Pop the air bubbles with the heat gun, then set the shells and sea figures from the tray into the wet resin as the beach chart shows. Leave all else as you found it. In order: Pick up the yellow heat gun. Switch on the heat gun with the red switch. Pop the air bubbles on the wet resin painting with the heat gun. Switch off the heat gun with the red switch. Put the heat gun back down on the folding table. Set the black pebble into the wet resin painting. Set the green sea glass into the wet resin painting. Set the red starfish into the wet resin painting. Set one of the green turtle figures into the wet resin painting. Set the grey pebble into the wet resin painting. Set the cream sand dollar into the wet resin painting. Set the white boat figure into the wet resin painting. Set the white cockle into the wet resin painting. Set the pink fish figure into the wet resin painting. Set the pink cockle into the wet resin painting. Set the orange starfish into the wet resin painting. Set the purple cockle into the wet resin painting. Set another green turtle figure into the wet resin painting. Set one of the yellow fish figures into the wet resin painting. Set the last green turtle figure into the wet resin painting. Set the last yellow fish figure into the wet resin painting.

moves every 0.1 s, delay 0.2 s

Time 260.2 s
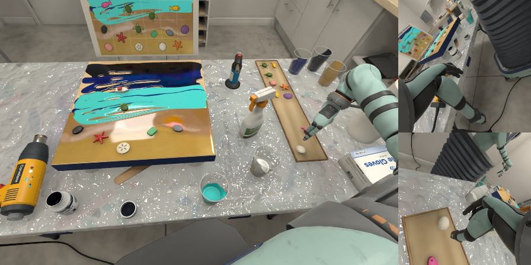C556 R602633338500600499420499440030t513510604i513568606m505537562e616583284 L359628227506600495434500425081t513516600i518405601m503405602e388574162 E475550

R499507497500498500500
hold
hold
hold
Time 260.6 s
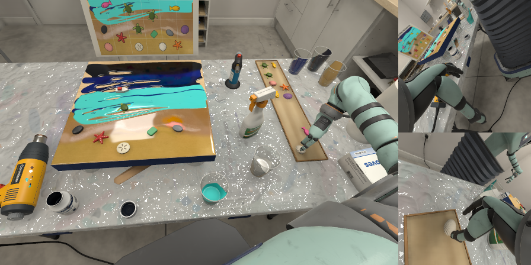C556 R601640335500600500426500433030t513510604i513568606m505537562e614588282 L359628227506600495434500425081t513516600i518405601m503405602e388574162 E475550

hold
R500499500
hold
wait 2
R500498499t500499500i500501500
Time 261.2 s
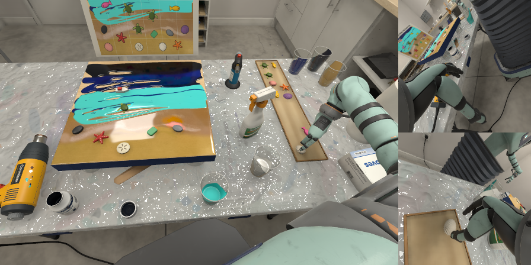C556 R601640335500600500426500433030t513510604i513568606m505537562e614588282 L359628227506600495434500425081t513516600i518405601m503405602e388574162 E475550

Rt500495501i500506501
Rt500488501i500513500
Rt500483499i500517498
Rt500485498i500514497
Ri500508498
hold
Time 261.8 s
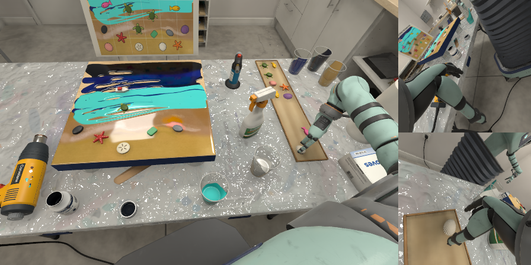C556 R601640335500600500426500433051t513496605i513584605m505537562e614588282 L359628227506600495434500425081t513516600i518405601m503405602e388574162 E475550

hold
hold
R500499499500502500500t500505501i500490499
R500499499500505500500t500509500i500484492
R500499499500509500500t500511495i500485488
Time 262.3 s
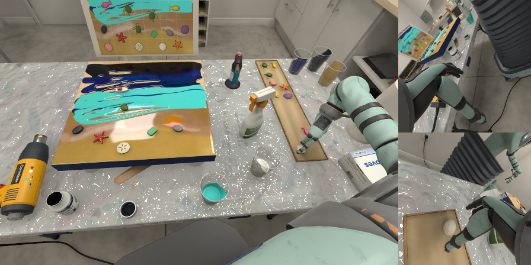C556 R601640335500600500426500433060t513490603i513588604m505537562e614588282 L359628227506600495434500425081t513516600i518405601m503405602e388574162 E475550

R501500499501512500500t500513489
R501500499501515501500t500510487i500497494
R501500499500517501500t500504498i500497499m500500499
R500500499500518500500t500498500i500499499m499500500
